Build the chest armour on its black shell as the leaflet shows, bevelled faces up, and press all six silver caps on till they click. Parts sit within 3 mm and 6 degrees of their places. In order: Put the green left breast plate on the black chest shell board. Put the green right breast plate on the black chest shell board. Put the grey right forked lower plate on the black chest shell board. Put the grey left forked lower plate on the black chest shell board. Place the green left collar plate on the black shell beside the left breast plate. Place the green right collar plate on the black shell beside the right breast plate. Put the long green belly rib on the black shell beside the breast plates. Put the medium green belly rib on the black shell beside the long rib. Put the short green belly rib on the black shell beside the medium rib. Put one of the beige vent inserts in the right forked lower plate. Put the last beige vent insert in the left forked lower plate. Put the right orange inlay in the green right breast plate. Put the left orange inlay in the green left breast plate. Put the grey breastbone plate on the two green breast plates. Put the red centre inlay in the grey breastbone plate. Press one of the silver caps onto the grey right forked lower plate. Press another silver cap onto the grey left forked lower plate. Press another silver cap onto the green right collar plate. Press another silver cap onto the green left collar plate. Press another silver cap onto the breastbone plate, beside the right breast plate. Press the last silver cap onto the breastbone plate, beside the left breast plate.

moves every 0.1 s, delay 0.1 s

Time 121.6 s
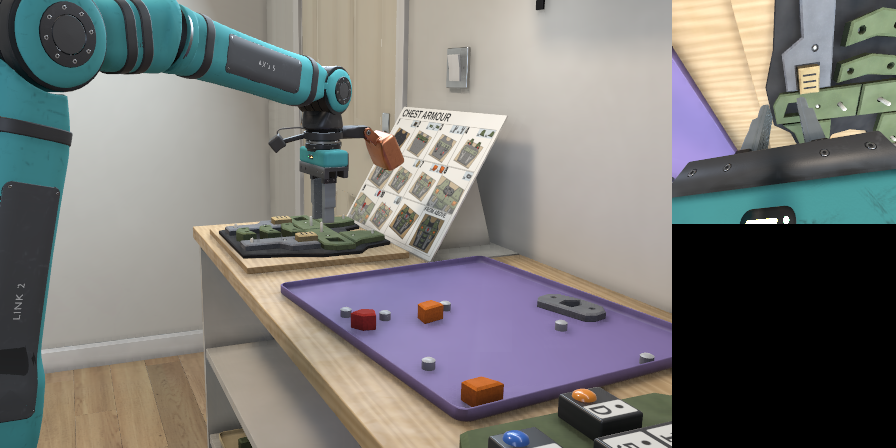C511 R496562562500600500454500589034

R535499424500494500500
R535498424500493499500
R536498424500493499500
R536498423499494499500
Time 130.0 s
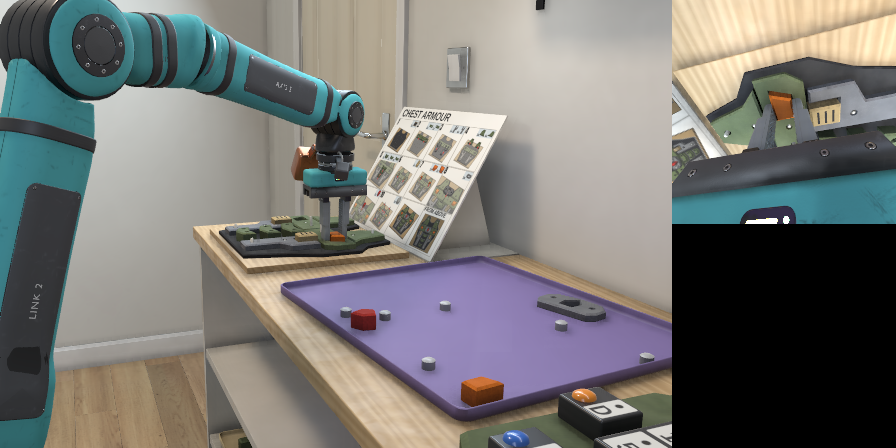C511 R498572576498600503407500464032

R500499499
hold
R500494499
R499488499
R501479494
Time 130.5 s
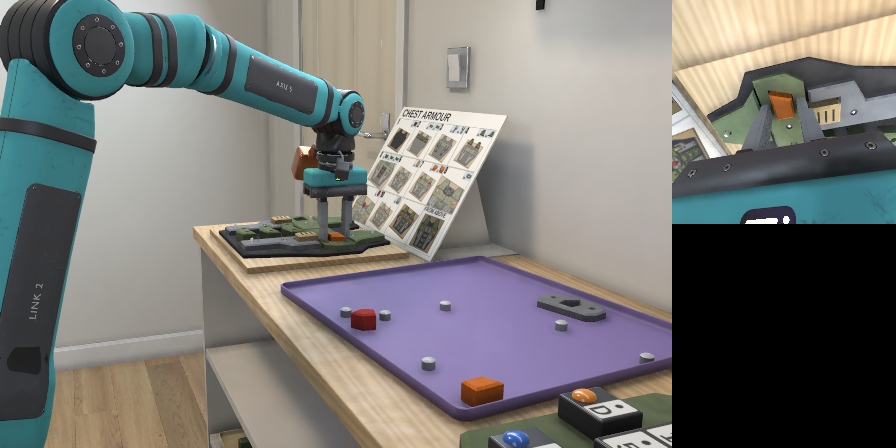C511 R498571576498600503407499464033

R503471485
R507472467500502500500
R512480447500504500504
R516489432500508500500
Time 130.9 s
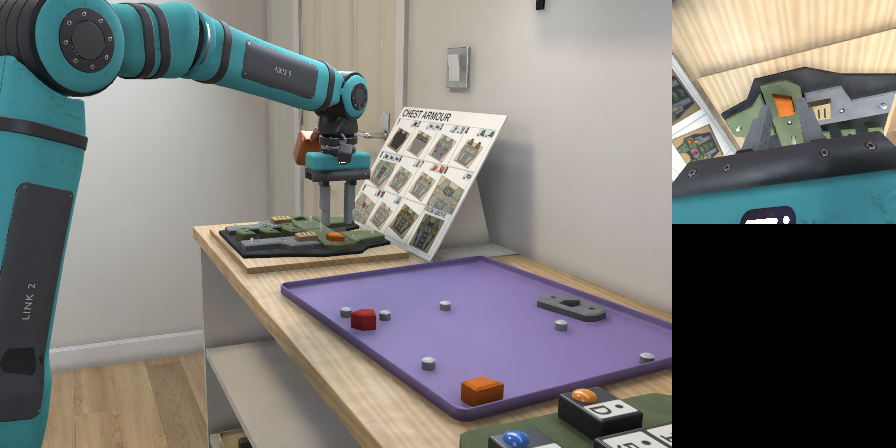C511 R500563566498600503406500465037

R518496425499512500497
R518498423499517500500
R518499423499521499500
R518499423499525499500
